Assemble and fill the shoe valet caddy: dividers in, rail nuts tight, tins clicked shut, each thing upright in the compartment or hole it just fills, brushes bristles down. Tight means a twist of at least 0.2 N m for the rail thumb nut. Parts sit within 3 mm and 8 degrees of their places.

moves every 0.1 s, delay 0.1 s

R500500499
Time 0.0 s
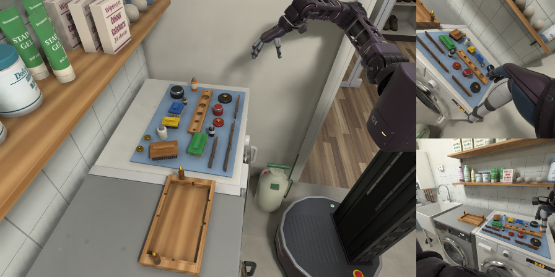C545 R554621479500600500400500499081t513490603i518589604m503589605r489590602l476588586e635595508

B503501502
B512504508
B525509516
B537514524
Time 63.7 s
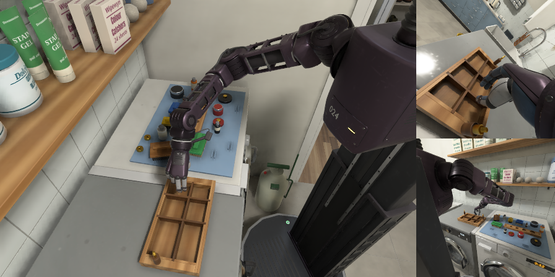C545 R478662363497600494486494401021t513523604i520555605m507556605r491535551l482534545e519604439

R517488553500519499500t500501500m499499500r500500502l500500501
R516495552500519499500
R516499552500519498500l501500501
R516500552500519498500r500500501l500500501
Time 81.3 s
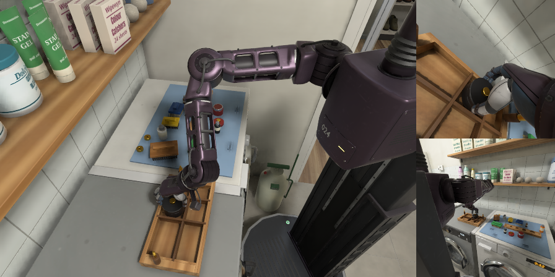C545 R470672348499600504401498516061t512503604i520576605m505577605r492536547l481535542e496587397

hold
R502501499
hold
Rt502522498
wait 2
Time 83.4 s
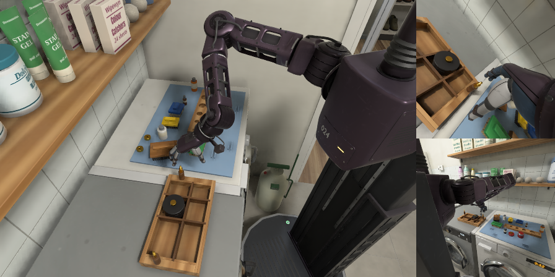C545 R482658380499600503400499491080t513493604i520586605m505586605r492534555l482533550e507578435

R519509550499489500500
R520508549499489500500
R520506549500489500500
R520508550500489500500
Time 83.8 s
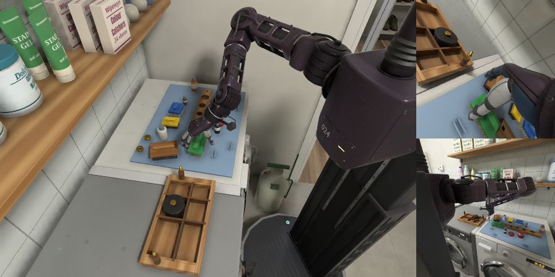C545 R490661401499600501403499475080t513493604i520586605m505586605r492534555l482533550e529584460

R520509551500489499500
R519509553500489499500e564503520
R519508552500489499500
R518508551500489500500
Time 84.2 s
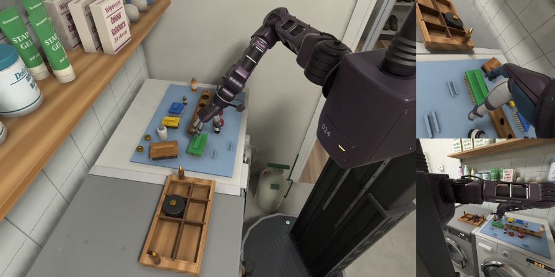C545 R498664423500600501408500460080t513493604i520586605m505586605r492534555l482533550e557588472

R516507547499490500500
R512505538500492500500
R507503526501494500500
R504502517501496500500
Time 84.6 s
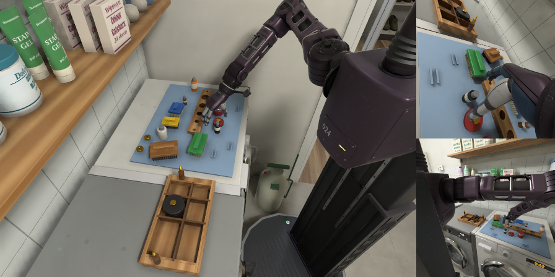C545 R504667441499600500414499449080t513493604i520586605m505586605r492534555l482533550e568579473

R504502516501497500500
R505501515500497500500
R506502514499496500500e514511501
R506506512499496500500
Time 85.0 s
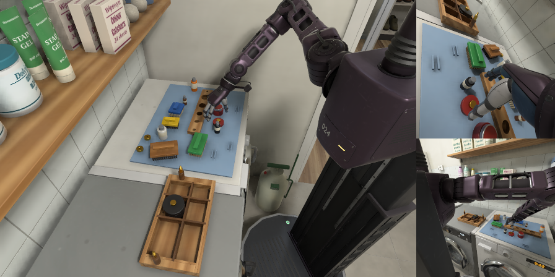C545 R506667448499600500417499445080t513493604i520586605m505586605r492534555l482533550e569577473

R504509511500497499500
R501507505
R500505500
R500502498
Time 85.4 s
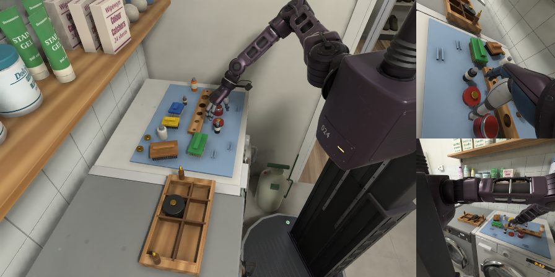C545 R508671452500600500419500442080t513493604i520586605m505586605r492534555l482533550e572581474

hold
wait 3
R499500498
hold
hold
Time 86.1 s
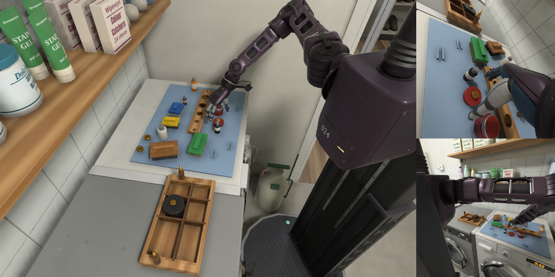C545 R508671452500600500418500442080t513493604i520586605m505586605r492534555l482533550e572581474

R499502499t500501500i500499500m500499500
R499510499500499500500t500505500i500495500m500496500
R499519499t500505500m500496500
R500521499501499500500t500505500i500496500m500495500
